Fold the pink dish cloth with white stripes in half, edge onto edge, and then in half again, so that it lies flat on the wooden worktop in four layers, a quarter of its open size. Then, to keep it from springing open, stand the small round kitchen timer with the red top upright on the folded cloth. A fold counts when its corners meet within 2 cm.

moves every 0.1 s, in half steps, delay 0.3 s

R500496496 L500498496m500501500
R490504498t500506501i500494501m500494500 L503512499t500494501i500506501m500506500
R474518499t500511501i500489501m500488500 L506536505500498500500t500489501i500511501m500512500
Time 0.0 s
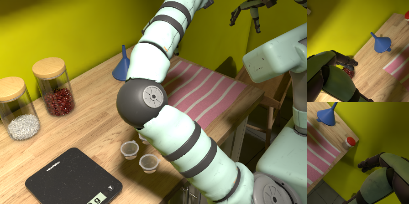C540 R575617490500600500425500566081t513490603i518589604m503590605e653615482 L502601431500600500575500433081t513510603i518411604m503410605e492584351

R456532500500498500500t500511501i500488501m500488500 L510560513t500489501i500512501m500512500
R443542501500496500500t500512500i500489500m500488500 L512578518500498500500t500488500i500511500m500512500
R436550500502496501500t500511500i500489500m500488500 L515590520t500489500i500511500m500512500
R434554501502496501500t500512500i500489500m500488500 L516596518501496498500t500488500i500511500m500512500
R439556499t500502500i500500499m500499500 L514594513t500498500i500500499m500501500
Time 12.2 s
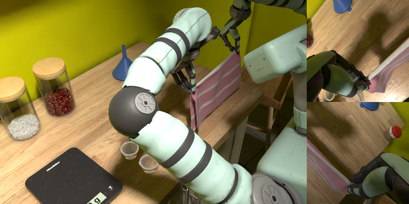C540 R564628469536588470431547556000t511532605i518540605m503541605e632601483 L521628417536588471569453444000t514468605i518458606m505461604e488589350

R450546539 L447548540
R450550539 L448550538
R450554539 L451552537
R451554537 L451554537
R452552538 L451554537
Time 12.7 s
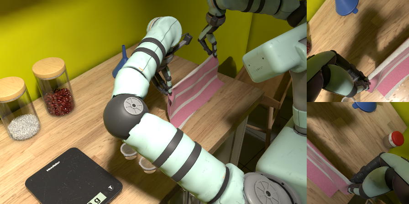C540 R546639482537588470432548555000t511532605i518540605m503541605e619606487 L504639431537588470569453445000t514468605i518458605m505461604e483600359

R452552538 L451554537
R454550534 L453550536
R457544533 L457544533
R465532528 L464534526
R474522519 L475522517t503467482i497523487
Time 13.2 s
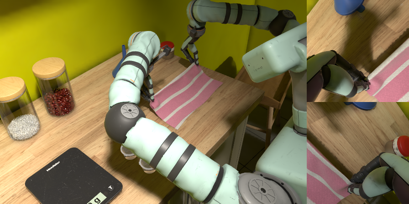C540 R532655494537588470432548555000t511532605i518540605m503541605e606615488 L490655442537588470568453445000t514468605i518458605m505461604e482612367

R487508510t504525488i498487493m501494496 L485508509t502476488i498515492m499503497
Rt502506497i500504500m501506499 Lt500494496i499499498m499491500
R501494498t501493500i500509500m501514501 L501494498t499507500i500488500m499485501
R498494499t501490500i499514500m501513500 L499494497t499510501i500485501m499484502
R498494499t501487500i499515499m500511500 L498496499t499512502i500487500m499488502
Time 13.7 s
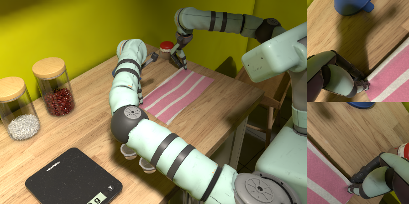C540 R524663500537588470432548555000t511532605i518540605m503541605e597621488 L481663449537588470568453445000t514468604i518458606m505461604e483619373

R499494497t500494500i500509500m500504499 L498496499t499506501i500495500m500495501
Ri500503500m500501500 Lm500499500
Ri500499501
R501496498i500499501 Lt500499500
Rt500501500
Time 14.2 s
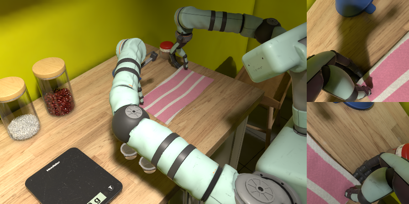C540 R523663501536588470431547556021t513522604i517556604m504556605e597621487 L480662449536588471569453444021t513477605i518444605m503444606e483619374

R502494496t500497500i500503500m500504500 L502494496t500502500i500498500m500498500
R500480496499496502500t500493500i500509500m500508500 L503476499502504501500t500508500i500491500m500493500
R497466497500490504500 L504458500504510500500i500492500m500493500
R496462494499480506500i500505500 L511454500506520501500i500495500
R496466489500472509500 L517462501511530500500
R493472486500468511500 L523468502513534501500
R490474483499466513500 L528474501513534501500
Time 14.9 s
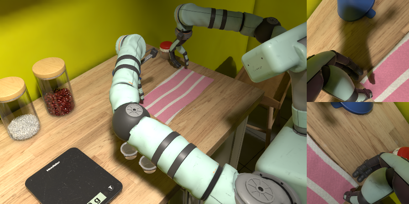C540 R523659501536589471429546553032t512517604i518562605m504562605e597620487 L481658450535589471567454441032t512483605i518437605m503439605e484617374

R489476480499466513500 L531478503511534500500
R490480478499466513500 L534482502511534500500
R491482476500466511500 L537486501513534501500
R490484474500466511500 L537488501513534501500
R488486473497468512500 L537492501511534500500
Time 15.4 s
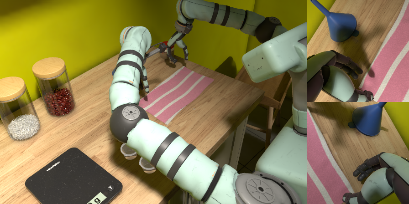C540 R520652498534592481412538528035t512516604i518564605m504563605e597620487 L487650451525592471545462419036t512485605i518436605m503437605e483616372

R488488473497468512500 L538494504512532499500
R488490473499466513500 L538492504512532499500
R488492473499466513500 L537494501511534500500
R489492471500468511500 L537494501513534501500
R489492471500468511500 L537494501513534501500
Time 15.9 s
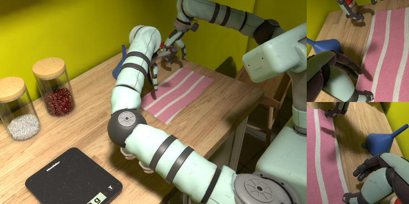C540 R517648492528596490404528498035t512516604i518564605m504563605e596622487 L496648453515596475517473405036t512485605i518436605m503437605e481619371

R488494473499466513500 L538494499511534500500
R488494473497466512500 L537492501512534499500
R488494473497468512500 L537494501512534499500
R490494474500468511500 L537494501513534501500
R490494474500466511500 L537494501513534501500
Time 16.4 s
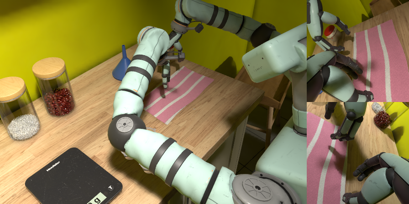C540 R513647485518598497407516467035t512516604i518564605m504563605e593626487 L506647454506598482485484402036t512485605i518436605m503437605e481624372

R488492473499466513500 L537494501511534500500
R488492473499466513500 L537494501511534500500
R488494473500468511500 L537494501511532500500
R487494470499474508500 L539494502509526500500
R487494470499482506500 L539494502507518499500
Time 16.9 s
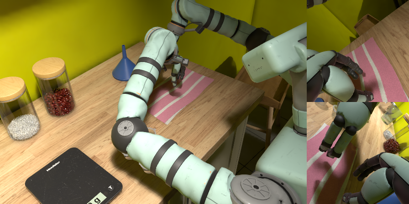C540 R509647479509600500420507441035t512516604i518564605m504563605e589629486 L515646455502600492457493410036t512485605i518436605m503437605e482629375

R493494482500490504500 L524494500504510500500
L510496498
R502496496
hold
hold
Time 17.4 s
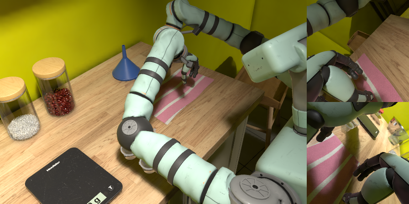C540 R505645472500600500436500423035t512516604i518564605m504563605e584631483 L525645457500600500436500423036t512485605i518436605m503437605e485632379

hold
L501496498
R501498498 L500496500
hold
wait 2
R501498498 L499500497
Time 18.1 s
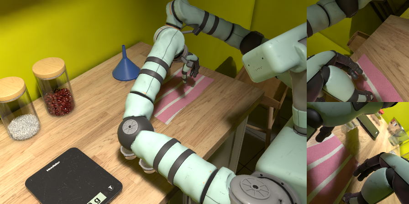C540 R505645472500600500436500423035t512516604i518564605m504563605e584631483 L525645457500600500436500423036t512485605i518436605m503437605e485632379

R501500498e498494495 Le504506500
Re501486492 Le508500497
Re501484487 Le512492492
Re498484484 Le513488490
Re499482482 Le515488491
R501500498e498484484 L501500498e514490493
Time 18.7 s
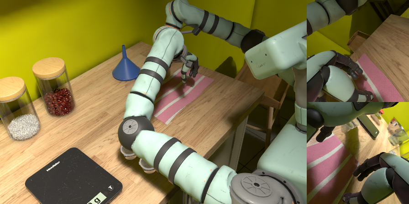C540 R505646472500600500436500423035t512516604i518564605m504563605e585629483 L525646457500600500436500423036t512485605i518436605m503437605e485631378

R501496498e498486486 L501498498e511490494
Re496490489 Le508494497
hold
hold
hold
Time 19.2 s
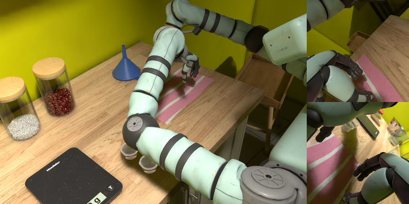C540 R505645472500600500436500423035t512516604i518564605m504563605e586624479 L525645457500600500436500423036t512485605i518436605m503437605e488627376

hold
hold
R499520497 L502520495
R496546498 L501546492
R496560500 L501560492
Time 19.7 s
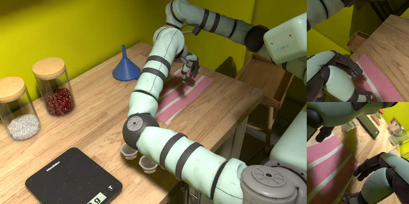C540 R505646472500600500436500423035t512516604i518564605m504563605e586623479 L525646457500600500436500423036t512485605i518436605m503437605e489627375

R496560498 L502560495502500501500
R499548497 L502548495
R502534496 L502534496
R503516497 L502516496
hold
